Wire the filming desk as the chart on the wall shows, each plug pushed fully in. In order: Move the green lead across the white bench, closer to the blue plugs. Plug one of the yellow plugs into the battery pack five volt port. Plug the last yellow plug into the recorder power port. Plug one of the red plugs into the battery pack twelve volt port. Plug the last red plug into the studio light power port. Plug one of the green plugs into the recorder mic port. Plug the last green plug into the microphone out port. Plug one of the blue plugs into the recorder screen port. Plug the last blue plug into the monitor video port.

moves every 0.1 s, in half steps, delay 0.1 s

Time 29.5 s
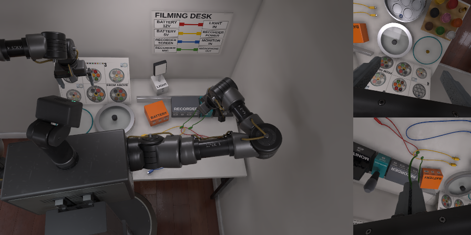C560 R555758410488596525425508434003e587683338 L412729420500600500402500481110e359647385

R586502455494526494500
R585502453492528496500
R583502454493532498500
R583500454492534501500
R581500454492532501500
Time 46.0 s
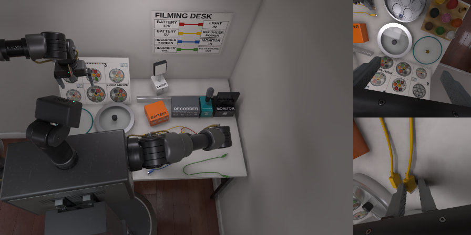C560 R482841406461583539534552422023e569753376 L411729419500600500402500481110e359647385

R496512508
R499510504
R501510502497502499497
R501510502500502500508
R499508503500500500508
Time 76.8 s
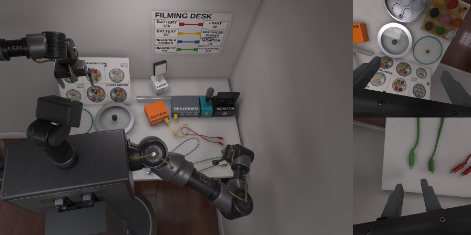C560 R601822374525594522444495583032e576742299 L412729420500600500402500481110e359647385

R523400547506444494500
R521408567498452494500
R517420585492462494500
R507444599483476495500
R497474605475492496500e551424656
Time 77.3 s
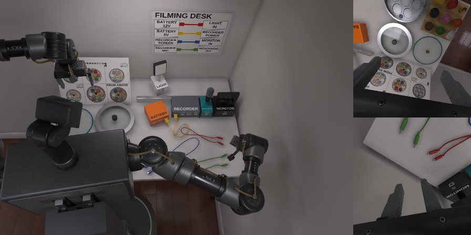C560 R607798387517592534413497550032e583727305 L412729419500600500402500481110e359647385

R483510602470510500500e537424684
R470546589468528505500
R457574566472542510500
R452590538477548512500
R448598510486550515500
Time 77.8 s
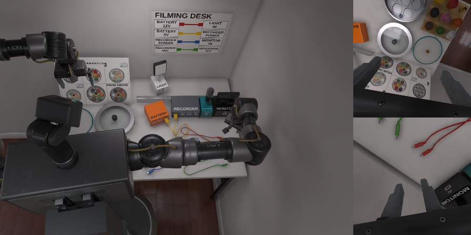C560 R602803411516598508420508560032e590712349 L412729420500600500402500481110e359647385

R448596491495550517500
R454582478502544516500
R462566477505534513500
R472548480506524511500
R483532487505516507500
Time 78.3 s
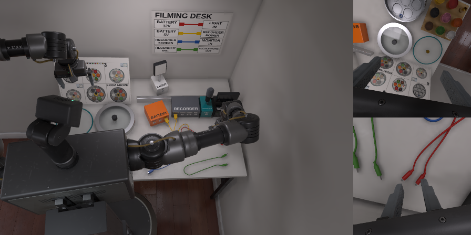C560 R590826410504600498449504586032e586714367 L412729420500600500402500481110e359647385

R491516493
hold
R500498500501500502500
hold
hold
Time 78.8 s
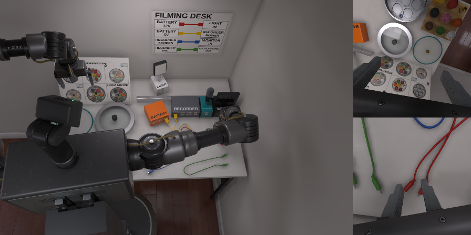C560 R587831408500600500456500590032e586715367 L412729420500600500402500481110e359647385

hold
Re503508490 Le502500499
hold
hold
Re502506493 Le498500501
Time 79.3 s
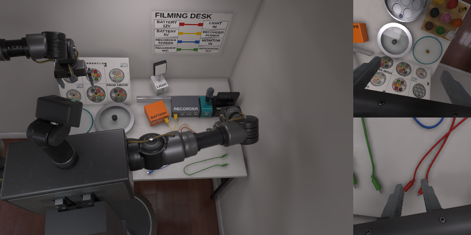C560 R588831408500600500456500590032e586716366 L412729420500600500402500481110e359647385

hold
hold
hold
Re502508493 Le500500500
hold
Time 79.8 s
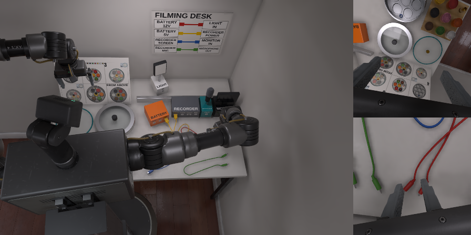C560 R587831408500600500456500590032e586717365 L412729420500600500402500481110e359647385

hold
Re499506492
hold
Re500510494
hold
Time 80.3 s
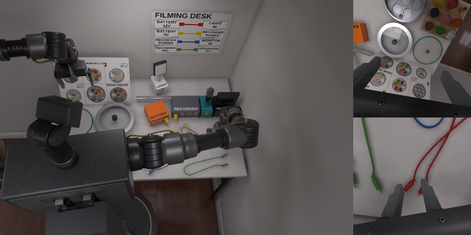C560 R587831408500600500456500590032e586718364 L412729420500600500402500481110e359647385

Re500510489
hold
Re501510491
Re500512489
hold
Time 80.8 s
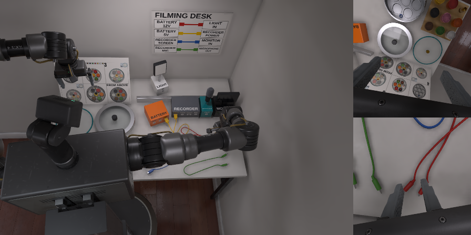C560 R587831408500600500456500590032e587721361 L412729420500600500402500481110e359647385

Re500516487
Re500522487
Re500526481
Re498530482
Re496536478
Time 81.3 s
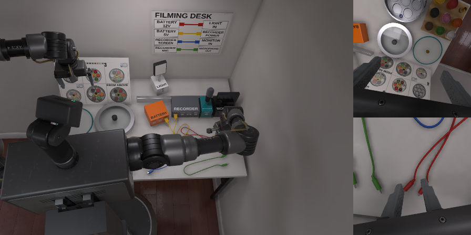C560 R587831408500600500456500590032e587725359 L412729420500600500402500481110e359647385

Re495542479
Re491550480
R500500500e491540482
Re494524489
hold
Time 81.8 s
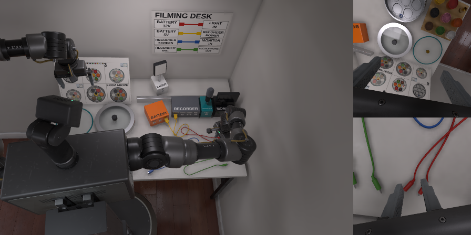C560 R588831408500600500456500590032e585737353 L412729420500600500402500481110e359647385

hold
R500500500500502500500
R504504499500510500500
R508510499501518502500
R515516499499528503500
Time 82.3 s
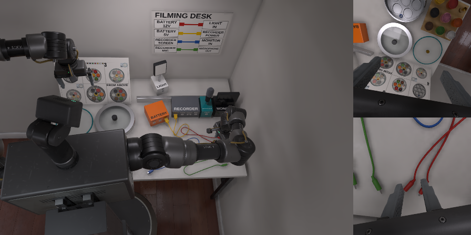C560 R588831408500600500460500592032e585738353 L412729420500600500402500481110e359647385

R516518498499534503500
R518520498499536503500
R518520498501536504500
R516520498501536504500
R514520497499532503500
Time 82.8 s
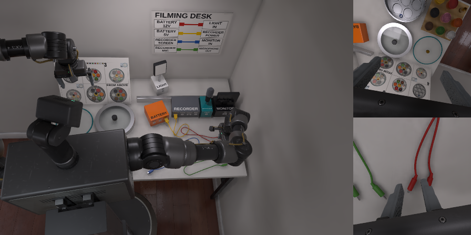C560 R592836408497600500486500599032e583742354 L412729420500600500402500481110e359647385

R510524499499520503500
R506528498500510500500
R503524501
R500520500
R500512500
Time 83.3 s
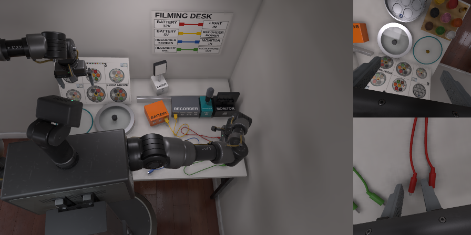C560 R594842407495600500502500600032e580747355 L412729420500600500402500481110e359647385

R499508498
hold
hold
R500498500500500500468
hold
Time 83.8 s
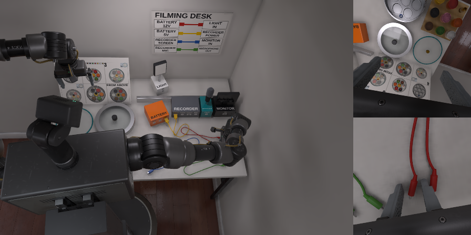C560 R594844407495600500502500600032e580749356 L412729420500600500402500481110e359647385

hold
hold
hold
hold
R496488499510492503500
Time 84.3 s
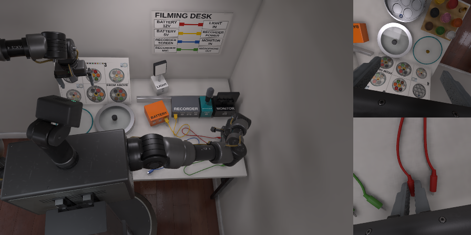C560 R594844407495600500502500600011e580749356 L412729420500600500402500481110e359647385

R491474499517484507500
R485458499527474512500
R477448502535466515500
R475444507539460520500
R472446510538456523500
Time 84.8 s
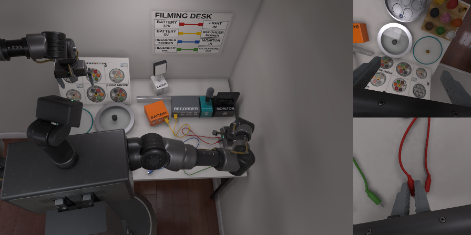C560 R590834408482596522480475595011e585740341 L412729419500600500402500482110e359647385

R467450516536454523500
R464456519532454525500
R460462518529450528500
R458464519526450527500
R462472518518458521500
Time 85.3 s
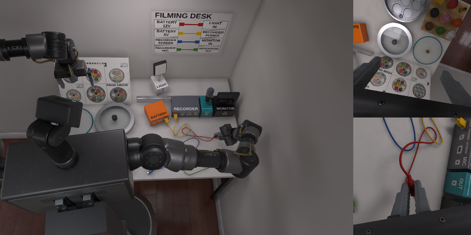C560 R582824412452582533455445571011e586737340 L412729420500600500402500481110e359647385

R467478516512466517500
R469482515510470516500
R470484513509472514500
R474488509506474511500
R475492507503478508500
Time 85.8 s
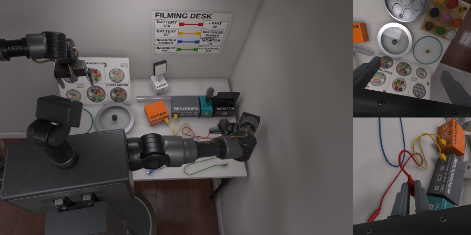C560 R573818416433570524446431549011e586732356 L412729420500600500402500481110e359647385

R473494507503478508500
R472496506503478508500
R471494508503478508500
R463494511502474506500
R455492512499470504500
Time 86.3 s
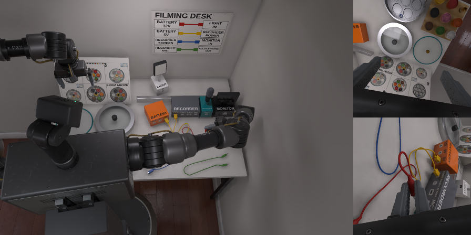C560 R566817418424564510442426534011e580732373 L412729420500600500402500482110e359647385

R452492513499468504500
R446492515501466504500
R419494518500456500500
R397498519499448492500e462478566
R383502516500448483500e476472547
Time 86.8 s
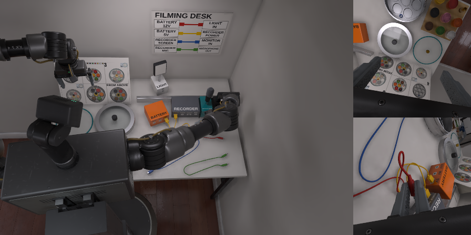C560 R548815423425564482434425511011e571729391 L412729420500600500402500481110e359647385

R379508511504452475500e483478531
R379512506508460468500e486488520
R386518502514466461500e483496523
R390526501521472457500e475502530
R392536502526476455500e461510539
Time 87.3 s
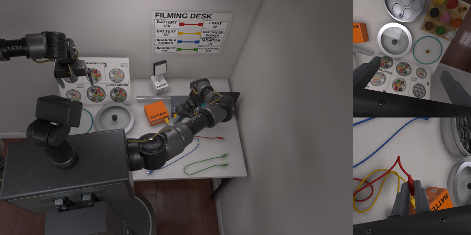C560 R520819424453582466418446483011e567726397 L412729420500600500402500481110e359647385

R401546501530480453500e445520549
R415552500533484455500e434530553
R437552501531490462500e434532547
R456548501529492469500
R473538501522494477500
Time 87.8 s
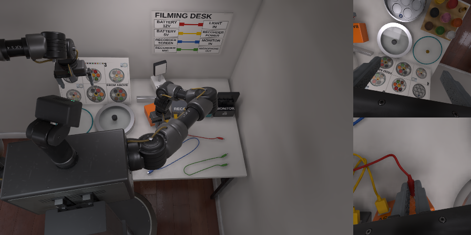C560 R497832425495599489409491460011e549734411 L411729420500600500402500481110e359647385

R485526501514496485500
R494514500508498493500
hold
hold
hold
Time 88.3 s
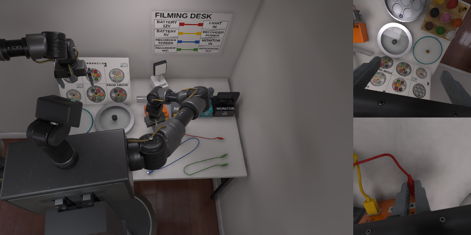C560 R495836425502600496409500458011e545737413 L412729420500600500402500482110e359647385

hold
R505500507497500499500
R509498514
R505498515
R502498512
R498500511
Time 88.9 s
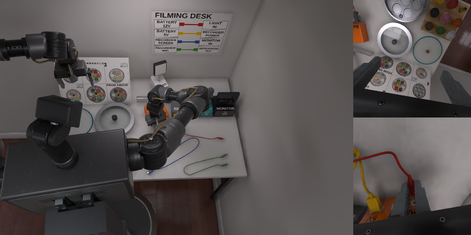C560 R496836427502600495409500458011e544736414 L412729420500600500402500481110e359647385

R494500513
R494500513
R494500513
R495504510500500500500
R497506510
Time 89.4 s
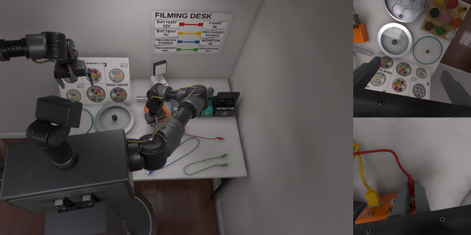C560 R496836429503600494409500458011e542736415 L412729419500600500402500481110e359647385

R496506512
R495506517
R492506520
R491508522
hold
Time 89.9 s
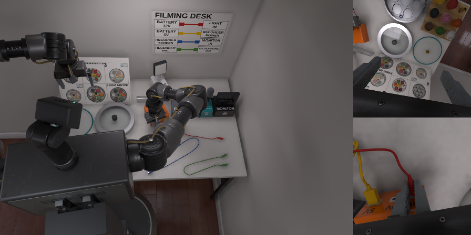C560 R495836431503600494409500458011e541736415 L412729419500600500402500482110e359647385

R495506517
R495504517
R495502515
R495500515
hold
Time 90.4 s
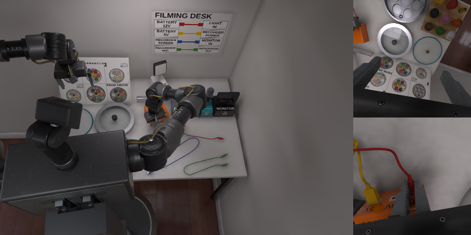C560 R495836431503600493409500458011e541736416 L412729419500600500402500482110e359647385

hold
hold
R495500510
R498498505503500501514
R498498505503500501511
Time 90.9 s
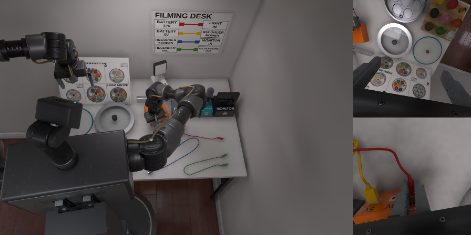C560 R495836431503600493409500458011e541736416 L412729419500600500402500481110e359647385

hold
hold
R501496504
R504480501
R509462497503500501524 L501500502
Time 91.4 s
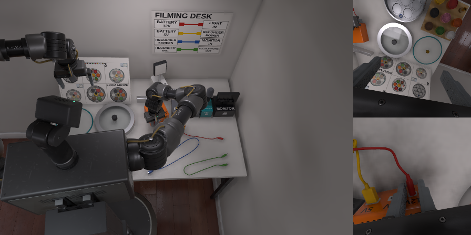C560 R495835431503600494409500458021e541736416 L411729419500600500402500481110e359647385

R519446500508502504500
R532440512512502504500
R542442540517502507500e555454474
R540454573520502510500 L499500498
R537472604522502509500
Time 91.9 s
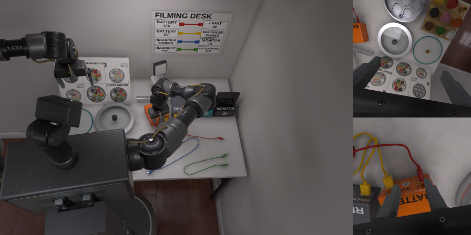C560 R501822434499600503409500459045e552728411 L412729420500600500402500481110e359647385

R527490620520502510500
R517502626520500510500
R508508624520500510500e478506516
R501512618520500508500
R498512609519498506500
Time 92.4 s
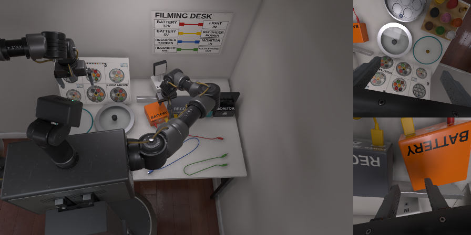C560 R507820467490597522408499460045e551726412 L412729420500600500402500481110e359647385

R495514595517498505500
R494514580515498505500
R495512559510498505500
R498508541508500504500
R497504520
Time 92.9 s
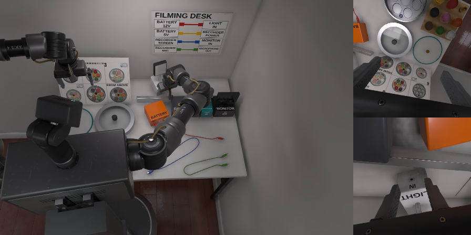C560 R507823488485593533409500458045e543731416 L411729420500600500402500481110e359647385

hold
hold
hold
hold
hold
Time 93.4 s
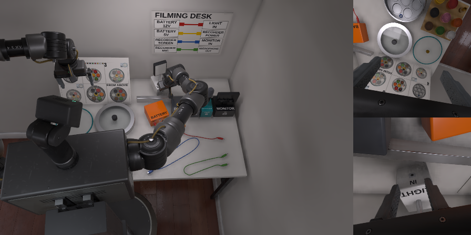C560 R506823490484593534409500459045e542731417 L412729420500600500402500481110e359647385

R500508500
R499518498
R499528498500498500500
R500530500
R500532500
R500530500
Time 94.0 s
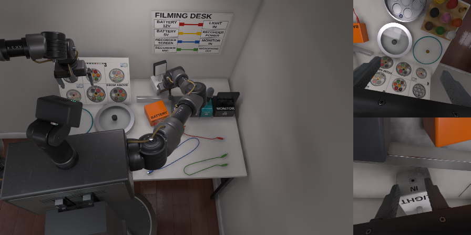C560 R506828490484593534409500458045e540734417 L411729420500600500402500481110e359647385

R500524500
R498518501
R497510503
R496502508
R495500510
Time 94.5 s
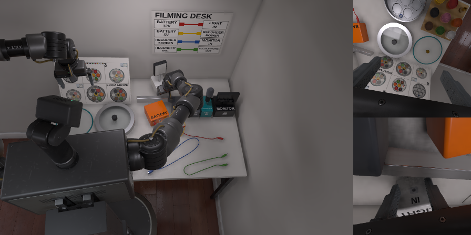C560 R506834490484593534409500458045e537738417 L412729420500600500402500481110e359647385

R495500510
R493498511
R491498516
R490498520
R490498519
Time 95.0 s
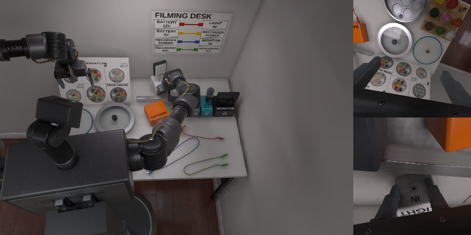C560 R506834492485593533409500458045e534738418 L412729419500600500402500482110e359647385

R493496511
R498492501e510488499
R502484493
R504476488
R506472487
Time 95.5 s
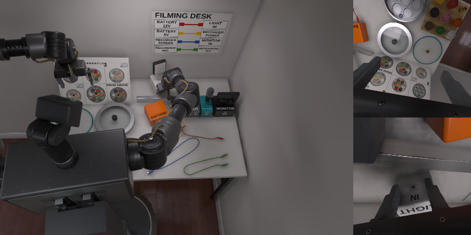C560 R505832493484593534409500458045e536736418 L411729420500600500402500481110e359647385

R503474490
R504484494 L502500499
hold
hold
hold
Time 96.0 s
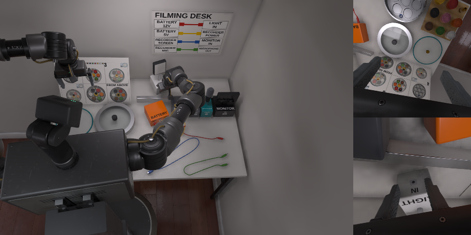C560 R506828491484593534409500458045e539734417 L412729420500600500402500481110e359647386

R512490485500506500500 L497498499
R529478469499514498487
R553470452497524497500
R568466440497530497500
R577466430496534499500
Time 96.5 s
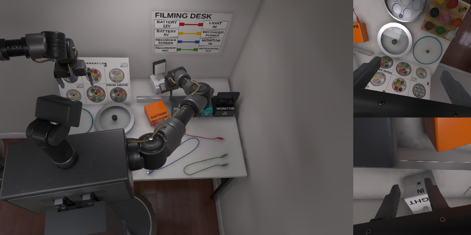C560 R512824485489593534406501467044e547731413 L411729420500600500402500481110e359647385

R582470425494536500500e574466446
R587474421493538498500
R591478415493540498500
R596486411491542499500
R598492410492542501500
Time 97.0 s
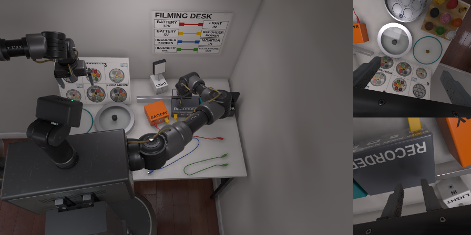C560 R534817466501595532400501499032e566724399 L412729420500600500402500481110e359647385

R598498412492542503500
R597502415492542503500
R598506417492544503500
R596510417492546503500
R597516419493546505500
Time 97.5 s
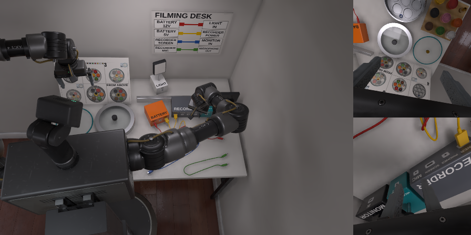C560 R562817441511597523409501541032e581719377 L412729420500600500402500481110e359647385

R597524421493546505500
R594536424494548506500 L500500500
R589544428494550506500
R573550442494544506500
R554550460496536506500
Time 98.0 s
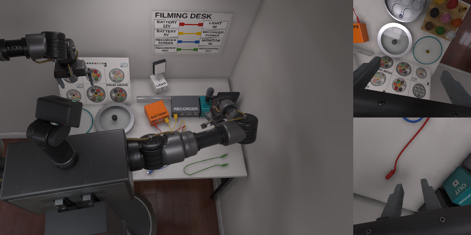C560 R584824423513598512432500573032e585717367 L412729420500600500402500481110e359647385

R535542473497528503500
R519530483499520503500
R508516493
hold
hold
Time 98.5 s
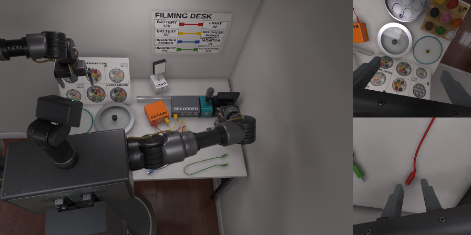C560 R593834416512599507450500586032e585720368 L412729420500600500402500481110e359647385

hold
R502504499501508497500
R504508501501516496500
R506514500502524493500
R507516502504530492500
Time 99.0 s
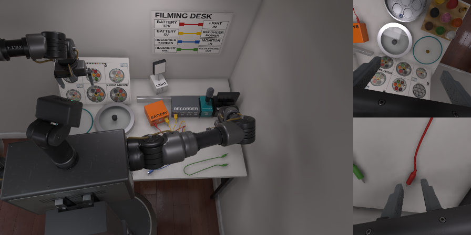C560 R594835416514599507456500590032e584721369 L412729420500600500402500481110e359647385

R504516501502526495500
R503512501502518495500e497526497
R502512499501514496500e498538484
R506516494501510497500e499536485
R504522499502506499500e496526495
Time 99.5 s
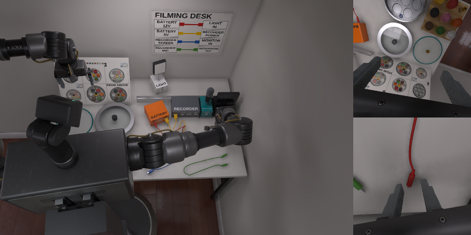C560 R595838416520598505473500596032e583726369 L412729420500600500402500481110e359647385

R501522502e494520502
R498520501
R500512500
R500506500
R500502500
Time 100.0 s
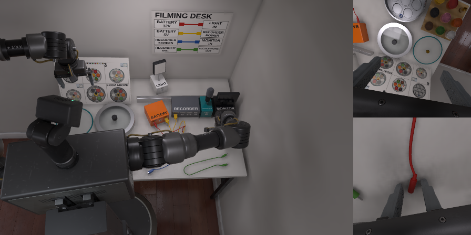C560 R595843416520598505476500597032e582731369 L412729420500600500402500481110e359647385

hold
hold
R500500500500500500468
hold
hold
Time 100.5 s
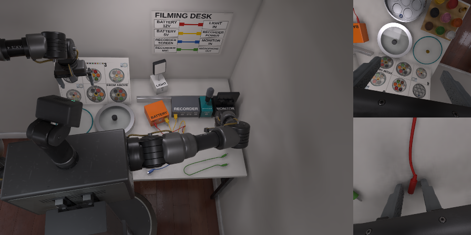C560 R595844416520598505476500597030e582732369 L412729420500600500402500481110e359647385

hold
hold
hold
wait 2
R498492501500498500500
R498480501500494500500
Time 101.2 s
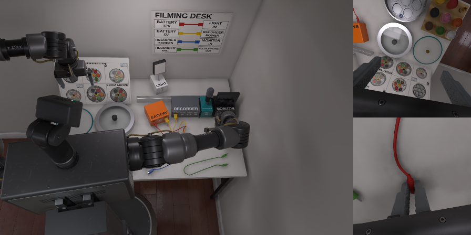C560 R595844416520598505475500597011e582732369 L412729420500600500402500481110e359647385

R500462500500486500500
R500448500500480500500
R498434501500472500500
R496428501500468500500
R499424503498464501500
